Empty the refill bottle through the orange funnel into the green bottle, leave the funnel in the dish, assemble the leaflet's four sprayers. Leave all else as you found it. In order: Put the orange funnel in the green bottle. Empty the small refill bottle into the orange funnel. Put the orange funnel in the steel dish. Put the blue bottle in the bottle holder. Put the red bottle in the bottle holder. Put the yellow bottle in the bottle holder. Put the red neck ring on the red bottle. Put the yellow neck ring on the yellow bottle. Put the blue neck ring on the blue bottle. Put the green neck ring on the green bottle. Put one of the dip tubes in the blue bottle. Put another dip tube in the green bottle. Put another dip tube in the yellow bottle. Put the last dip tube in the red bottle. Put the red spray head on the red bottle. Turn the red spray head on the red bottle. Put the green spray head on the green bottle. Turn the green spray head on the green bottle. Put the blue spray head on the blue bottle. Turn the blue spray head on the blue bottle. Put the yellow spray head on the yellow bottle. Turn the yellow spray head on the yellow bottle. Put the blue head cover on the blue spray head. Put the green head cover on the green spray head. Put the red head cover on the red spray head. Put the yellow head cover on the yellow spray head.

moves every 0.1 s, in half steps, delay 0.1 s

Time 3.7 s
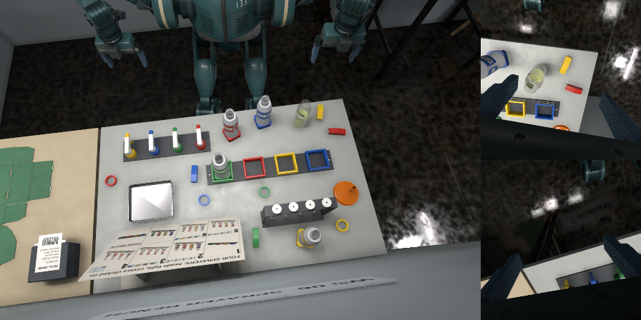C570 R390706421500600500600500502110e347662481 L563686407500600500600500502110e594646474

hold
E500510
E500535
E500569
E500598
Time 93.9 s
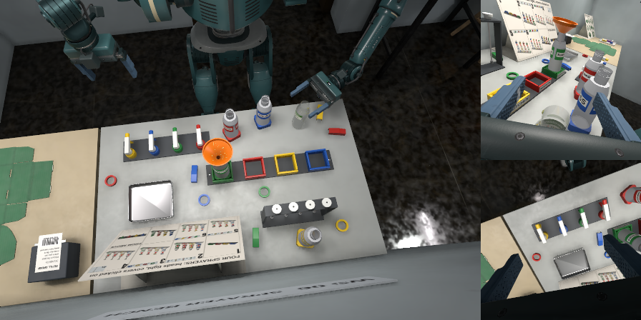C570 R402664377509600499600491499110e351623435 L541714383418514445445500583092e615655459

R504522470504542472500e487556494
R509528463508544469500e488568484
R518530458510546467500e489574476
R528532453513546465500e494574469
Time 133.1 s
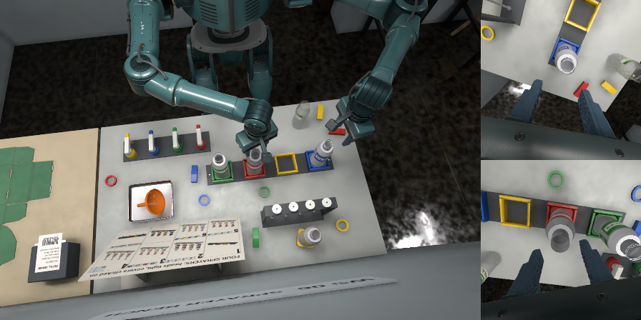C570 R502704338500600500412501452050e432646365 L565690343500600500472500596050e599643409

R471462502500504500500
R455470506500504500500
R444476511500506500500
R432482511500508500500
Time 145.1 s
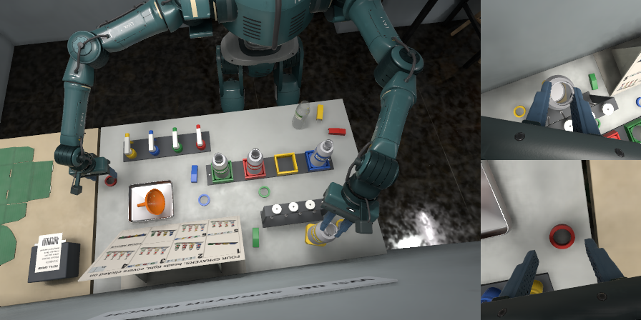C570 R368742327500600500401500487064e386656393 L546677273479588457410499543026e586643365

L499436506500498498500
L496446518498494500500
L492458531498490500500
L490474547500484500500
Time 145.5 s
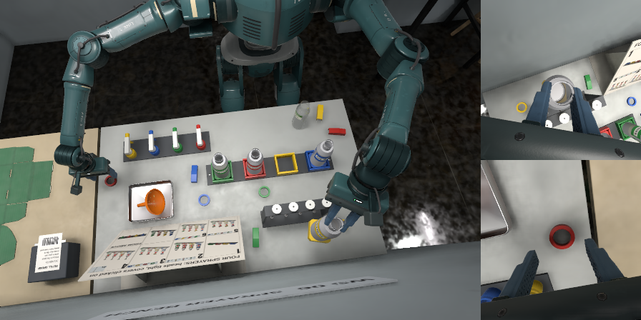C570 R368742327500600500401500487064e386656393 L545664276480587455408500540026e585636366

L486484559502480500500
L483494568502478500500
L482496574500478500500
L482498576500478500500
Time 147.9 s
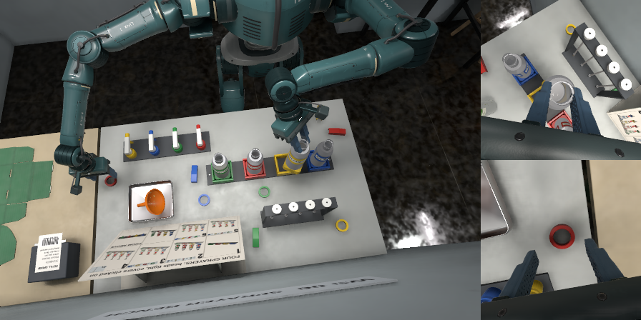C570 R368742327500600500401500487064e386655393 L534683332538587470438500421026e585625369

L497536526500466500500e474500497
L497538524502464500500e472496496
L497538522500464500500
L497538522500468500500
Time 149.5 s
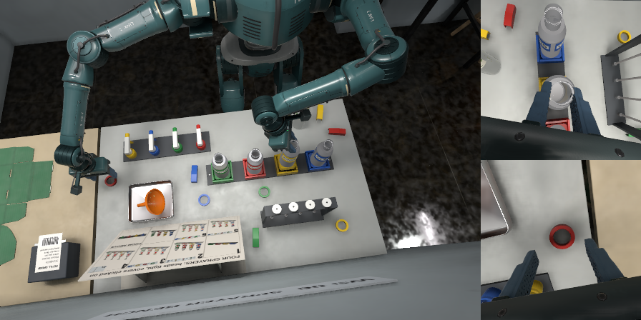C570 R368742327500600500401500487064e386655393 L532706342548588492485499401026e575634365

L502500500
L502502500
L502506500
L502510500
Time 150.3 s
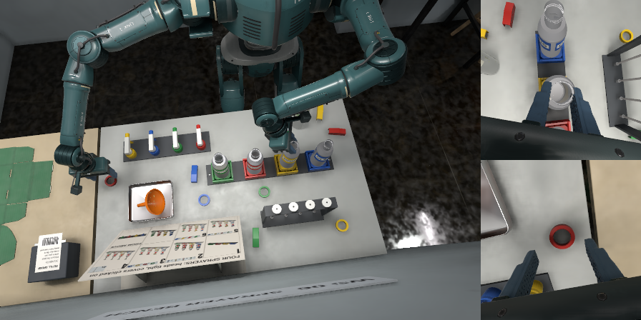C570 R368742327500600500401500487064e386655393 L533709342548588492485499401026e575635365

L498510500
L500510502
L500510500
L500510500
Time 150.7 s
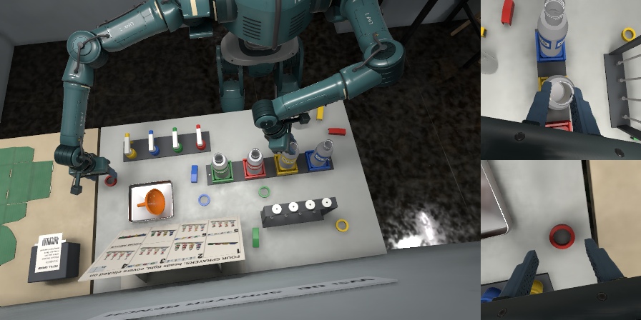C570 R368742327500600500401500487064e386655393 L533712342548588492485499401026e574637364

L500510500
L500510500
L500510500
L500510500
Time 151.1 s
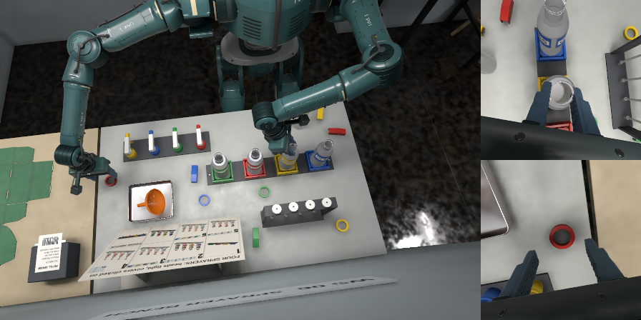C570 R368742327500600500401500487064e386655393 L533714342548588492485499401026e574638364

L500510500
L500510500
L500510500
L500500500
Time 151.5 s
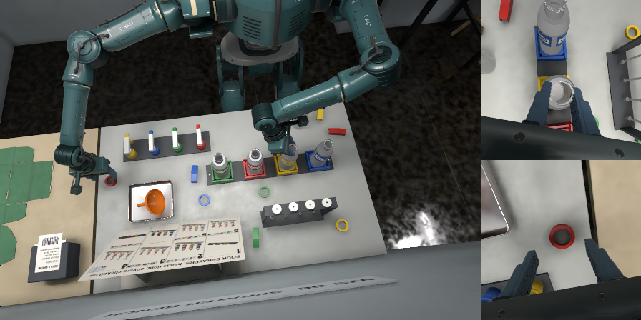C570 R368742327500600500401500487064e386655393 L533715342548587492485499401026e574639364

hold
hold
hold
hold
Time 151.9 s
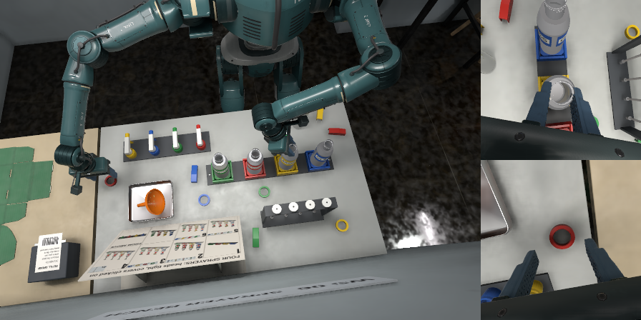C570 R368742327500600500401500487064e386655393 L533715342548588492485499401026e574639364

hold
L500500500500498500526
hold
hold
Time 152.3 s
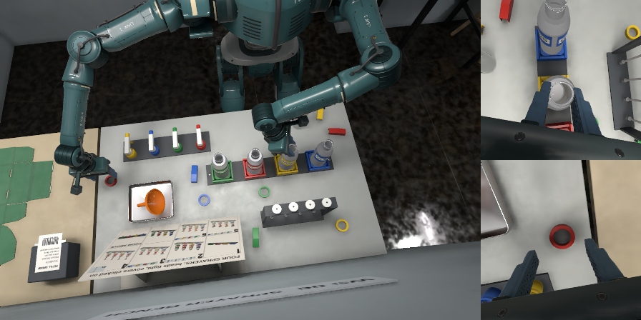C570 R368742327500600500401500487064e386655393 L533715342548588493486499401033e574639364

hold
hold
hold
hold
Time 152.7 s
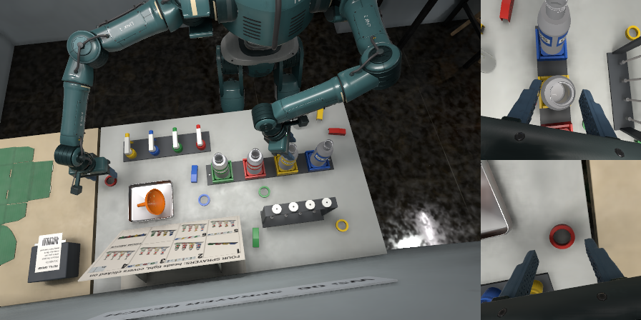C570 R368742327500600500401500487064e386655393 L533715342548588493486499401052e574639364

hold
L498496500
L496492501
L492484501
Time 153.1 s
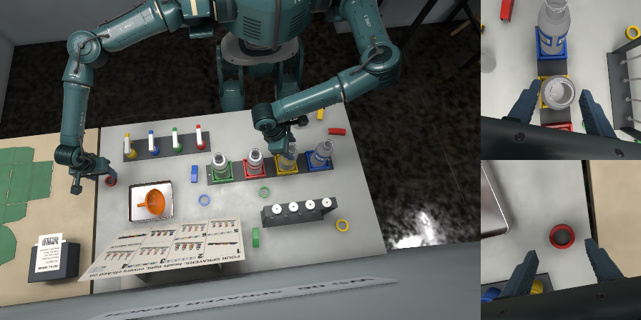C570 R368742327500600500401500487064e386655393 L532715342548588493486499401052e574639364

L490478503
L486470502
L484464502
L484462500500502500500
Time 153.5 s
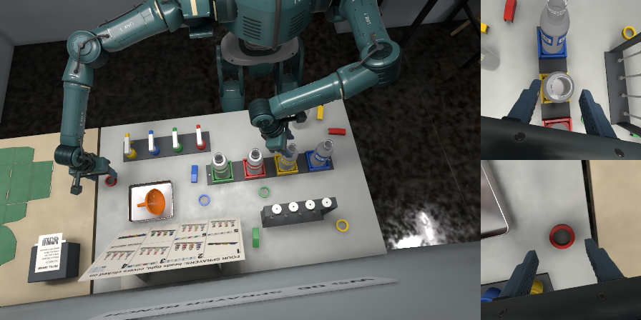C570 R368742327500600500401500487064e386655393 L530709342548588493486499401052e572637364

L488464498502504500505
L499470496502510500500
L509474491502514500500
L524482487502520502500
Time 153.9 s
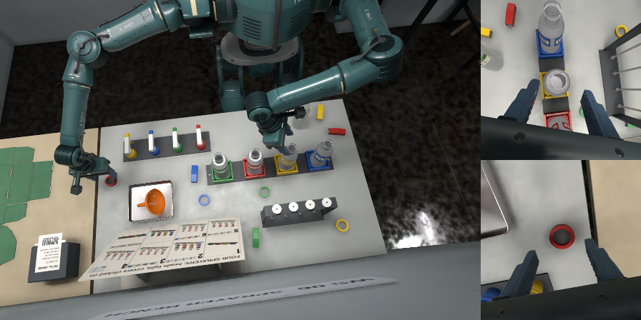C570 R368742327500600500401500487064e386655393 L528702342547588491481500402057e572633365

L534488484501526504500
L543492481503532504500
L545494480503534504500
L547498478503532504504
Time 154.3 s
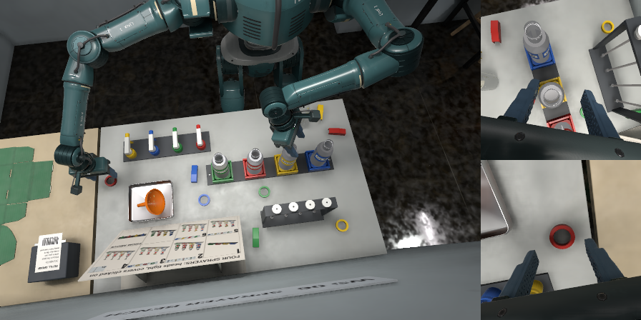C570 R368742327500600500401500487064e386655393 L536700338542589484461501408057e580630366

L547498478503532504500
L547498478503534506500
L547496478503534506500
L549496478503534504500
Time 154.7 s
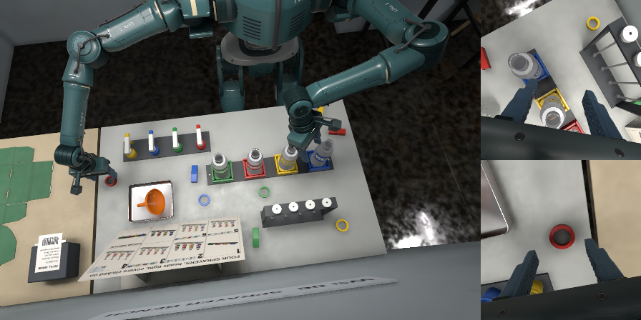C570 R368742327500600500401500487064e386655393 L546699334533591477440501420061e594629370

L549494478503534504500
L549494478503532504500
L547494478503532504505
L547496480503534504500
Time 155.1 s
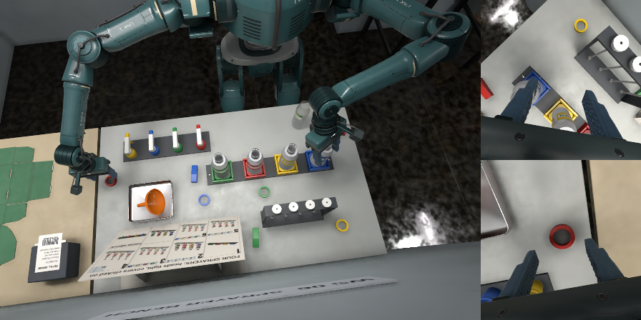C570 R368742327500600500401500487064e386655393 L556698329524593472422501437061e607629376

L547496480503534504500
L547498480503534504497
L545500478503534504500
L540508475501534504500
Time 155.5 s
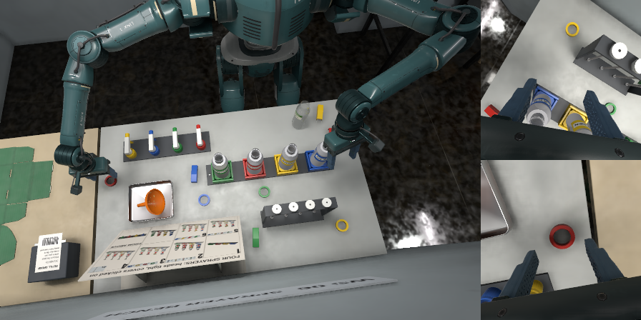C570 R368742327500600500401500487064e386655393 L566697324513594470409499458063e618631383

L536516472500534502500
L530524472498534500500e517514512
R500500500500500500503 L526530471498534500500
R500504500 L524536469496532499500
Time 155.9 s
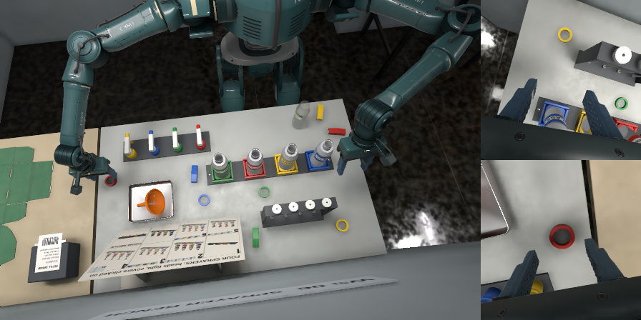C570 R368742327500600500401500487064e386655393 L573701319504595468402498483063e624634388

R500508500500500500493 L522538467496532499500
R498516500 L522540467496534499500
R498522498500500500494 L522540467494534499500
R498526498 L524538469494534499500
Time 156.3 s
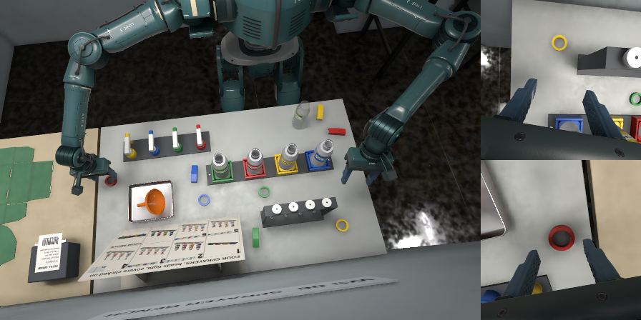C570 R368744327500600500401500487058e386656392 L578709311496594465400498507063e625640388

R498528500 L522536469494534499500
R498528500 L520538468494534499500
R500526500 L516538470496532499500
R500522500 L514540472496528499500
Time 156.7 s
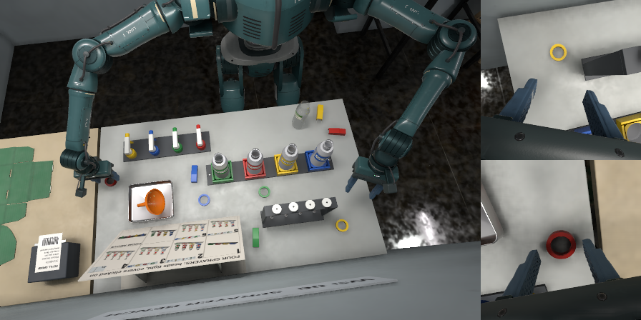C570 R368750327500600500401500487058e388659390 L583718305488592464405499531063e626646388

R500518500 L510542471496524499500
R500512500 L504544470496518499500
R500508500 L498546469498512500500
R500504500 L496546469
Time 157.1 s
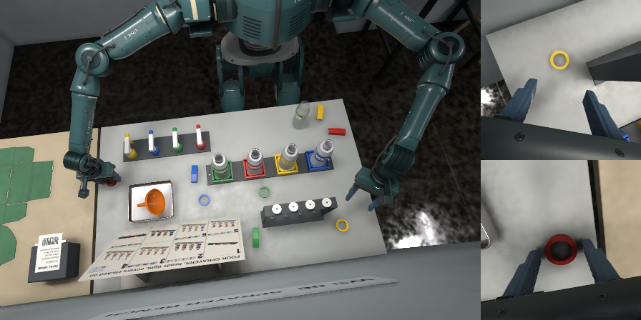C570 R368753327500600500401500487058e389661388 L584727298482592464411500546063e622652385

L492546469
L490546470
L489544474
L493538479
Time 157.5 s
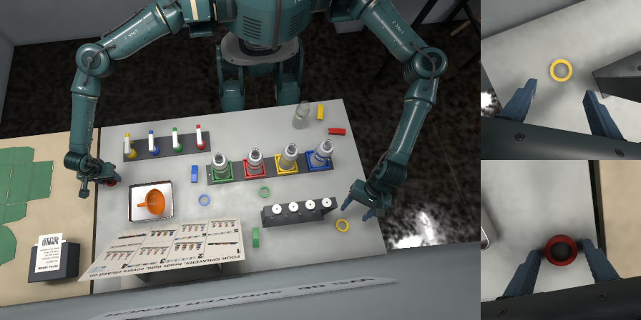C570 R368754327500600500401500487058e389661388 L583737292481592465412500547063e615660379

L494530481
L496520487
L495512491
L499506496
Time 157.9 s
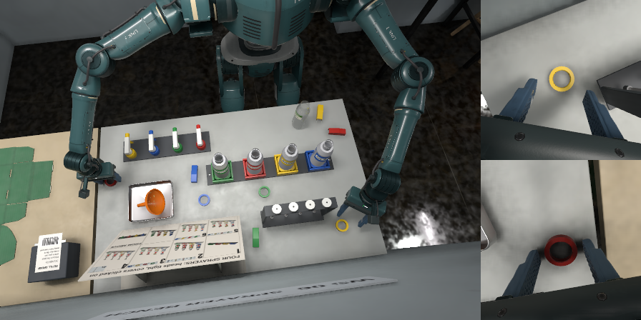C570 R368754327500600500401500487058e389661388 L581742289481592465412500547063e609665376

hold
hold
L500502500500502500503
L498504498500502500496
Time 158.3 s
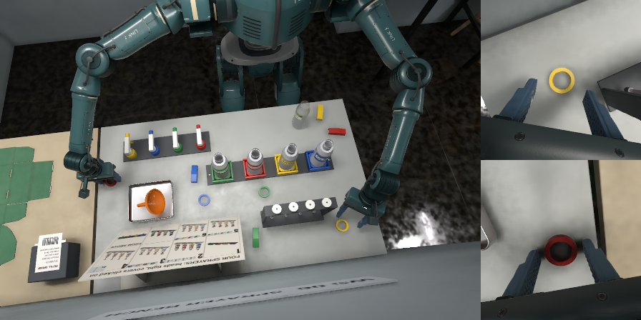C570 R368754327500600500401500487058e389661388 L581743288481592464412500547063e608665376

L497510496500500500500
L497514494500500500493
L493518491500500500500
L491520491
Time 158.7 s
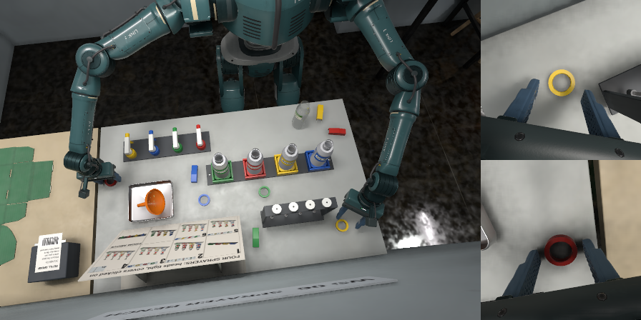C570 R368754327500600500401500487058e389661388 L581745287481592465412500548058e606667375

L493522491
L495520491
L495518493
L497516494
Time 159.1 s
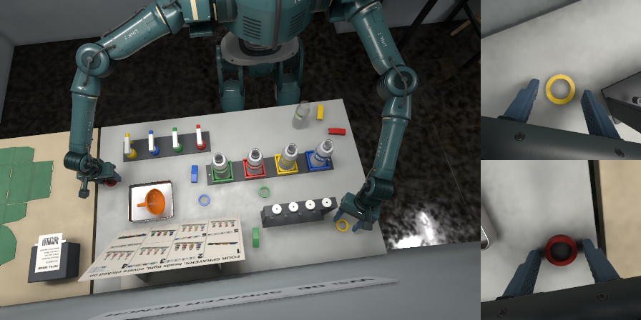C570 R368754327500600500401500487058e389661388 L579750285481592465412500548058e601670374

L499514496
L498510498
L498506500
L498506500
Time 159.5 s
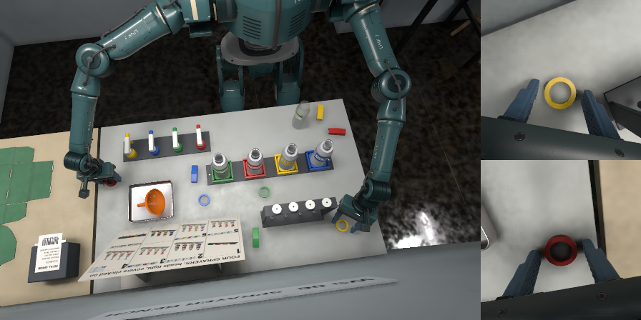C570 R368754327500600500401500487058e389661388 L579752285481592465412500548058e597673373

hold
hold
hold
hold
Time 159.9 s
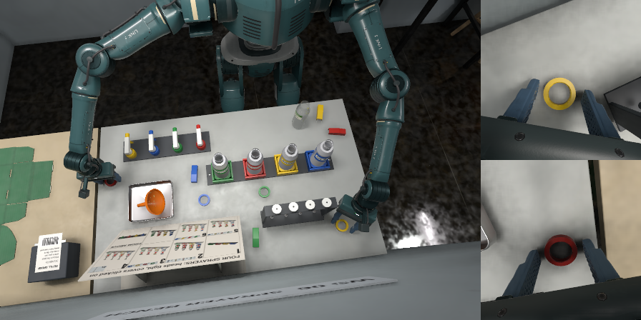C570 R368754327500600500401500487058e389661388 L578753285481592464412500548058e597673373

R500502500
L500502500
R500504500 L500504500
R500504502 L500504500
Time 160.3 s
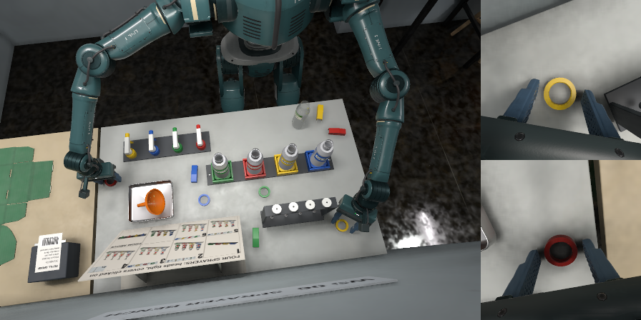C570 R368754327500600500401500487058e389661388 L578753285481592464412501548058e597673373

R500504502 L500504500
R500504502
R500504500 L500502500
L502502500
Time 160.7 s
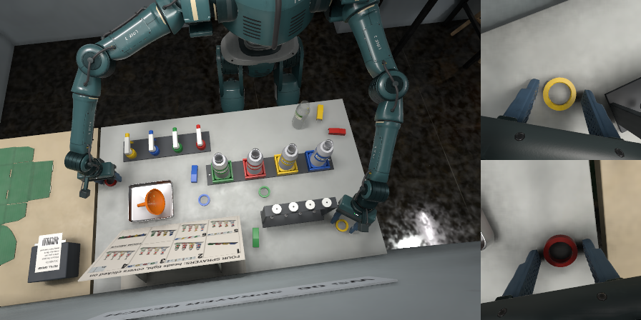C570 R368755327500600500401500487058e389662388 L578754285481592464412500548058e596674373

hold
hold
hold
R500502500500500500496 L500500500500500500496
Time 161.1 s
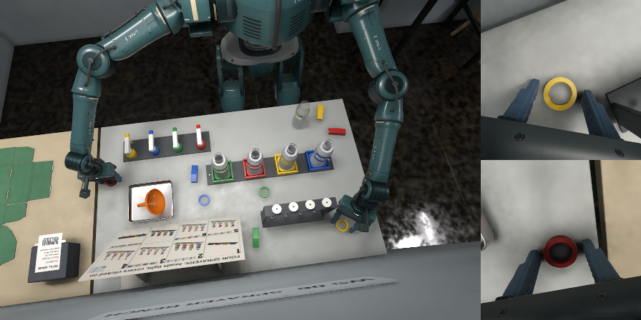C570 R368755327500600500401500487058e389662388 L579754285481592464412500548058e596674373

hold
L500500500500500500496
R500502500500500500496
L500500500500500500496
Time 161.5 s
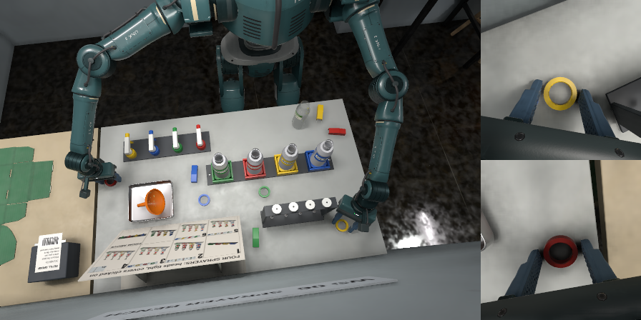C570 R368755327500600500401500487050e390662388 L579754285481592464412500548050e596674373

R500502500500500500496
L500500500500500500496
R500502500500500500496
L500500498500500500496
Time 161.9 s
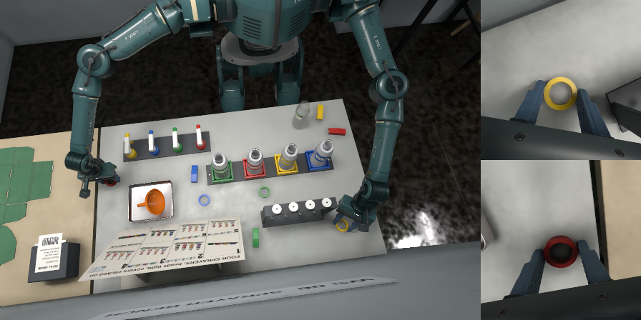C570 R368755327500600500401500487042e390662388 L579754285481592464412500548043e596674373

R500502500500500500496
hold
hold
hold
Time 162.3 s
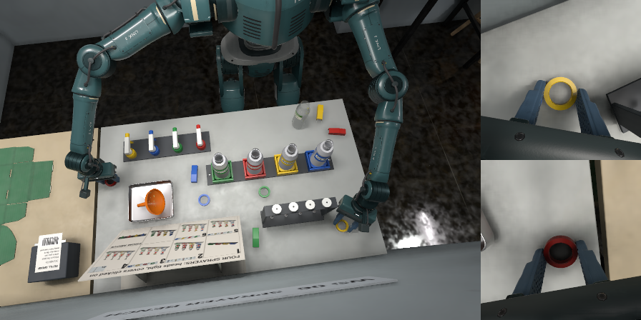C570 R368755327500600500401500487042e390662388 L579754285481592464412500548042e596674373

hold
R500498502 L498498502
R500496502 L500494502
R500490500 L504488502
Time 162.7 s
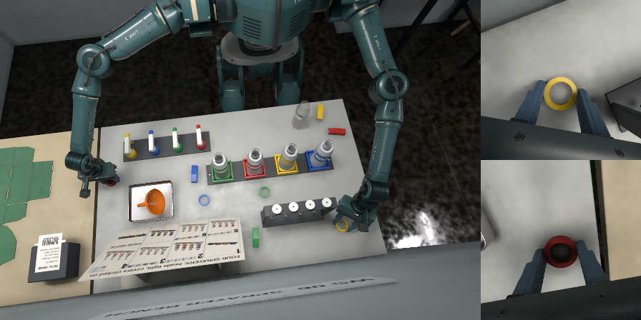C570 R368755327500600500401500487042e389662388 L578754285481592464412500548042e596674373

R500482500 L505484505
R504470501 L507476509
R510458499 L508466513
R520446501 L510456517
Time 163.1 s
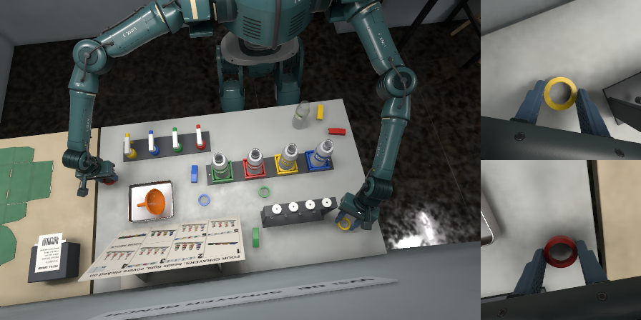C570 R368750327500600500401500487042e388659390 L580749286481591464412501548042e601671374

R526436501 L513450522
R536428503 L517444526e554452521
R544424502500498500500 L516440530
R554428503 L514438532
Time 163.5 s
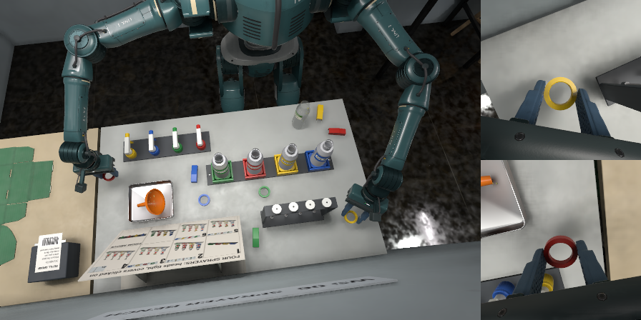C570 R375736328500600499401500487042e384654396 L583738291481591464412501547042e611663378

R566436505502496498500 L512438532
R578444506502494498500 L508442533
R586446505500494500500 L503444537
R588446507500494500500 L499446542
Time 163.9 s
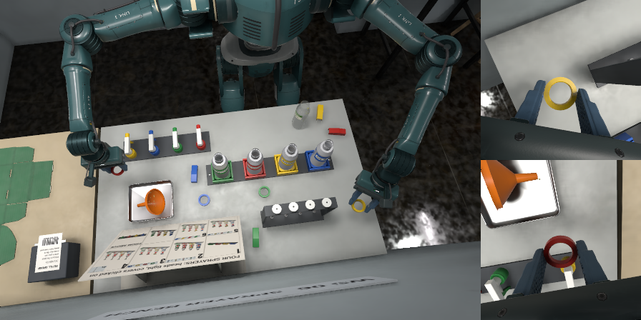C570 R389723329500600500401500484042e382651401 L585726298481591464412501547042e621654384

R590448510502494498500e501486496 L496446546
R591450510502494498500 L492448547
R594454508500494500500 L490452547
R592460506500494500500 L490454549
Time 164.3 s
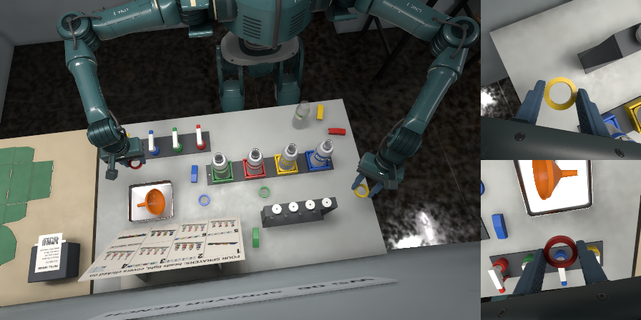C570 R409712330500600500402500479042e382648401 L584714308481591464412501548042e628646391

R592462504500494498500 L488452549
R596470504500492498500 L482456548
R600476505500492500500e522488452 L477462550e508492515
R602484507502492500500 L475470551e515484526
